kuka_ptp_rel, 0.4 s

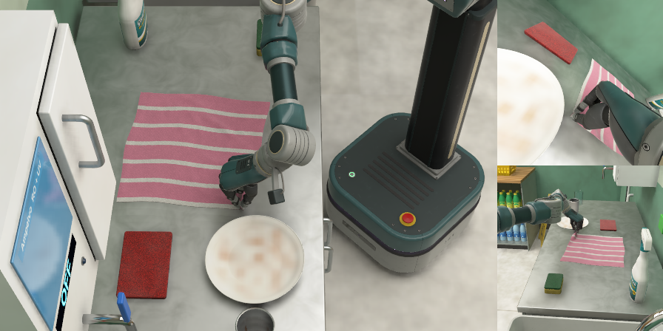R joints 82 -2 -96 49 -128 90 -75, 689 34 884, 0 0 -100, 65 -76 0, 0, tips 15 38 125, 17 51 126, 6 44 65, -10 41 58, -22 40 52. Torso joints 680. Camera 1262 746 2352, -37 -43 -83, -73 68 -3

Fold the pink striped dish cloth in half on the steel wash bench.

PTP_REL {A1 4.14, A2 4.07, A3 -0.27, A4 2.00, A5 -0.99, A6 -0.64, A7 -1.27}
SET_middle({middle_x 0.0, middle_y 1.0, middle_z -0.8})
SET_ring({ring_x 0.1, ring_y 1.0, ring_z -0.8})
SET_little({little_x -0.3, little_y 0.9, little_z -1.0})
